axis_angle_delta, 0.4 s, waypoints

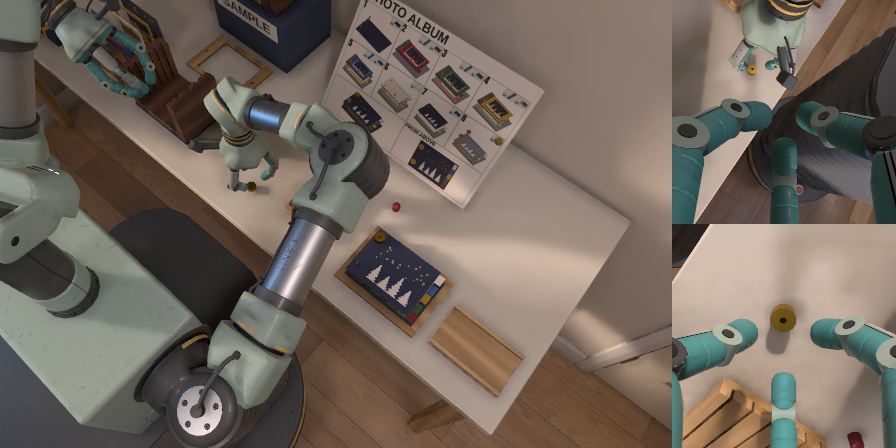R 399 119 857, 0 0 -100, 97 24 0, 39, tips 0 -28 147, 24 14 147, -24 14 147. L 329 279 1080, 17 -73 -67, -38 -67 63, 19, tips 0 18 147, 15 -9 147, -15 -9 147. Base. Camera 84 -362 1802, 33 26 -91, 65 -76 2

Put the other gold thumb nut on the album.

right position: -0.4 0.3 -4.2; rotation: 0.98 -0.12 0.15 0.1; gripper: 4.0; thumb: 0.0 0.0 0.0; index: 0.0 0.0 0.0; middle: 0.0 0.0 0.0
left position: 0.0 0.0 0.0; rotation: 1.00 -0.08 -0.02 0.1; gripper: 2.0; thumb: 0.0 0.0 0.0; index: 0.0 0.0 0.0; middle: 0.0 0.0 0.0
base: 0.0 0.0 0.0
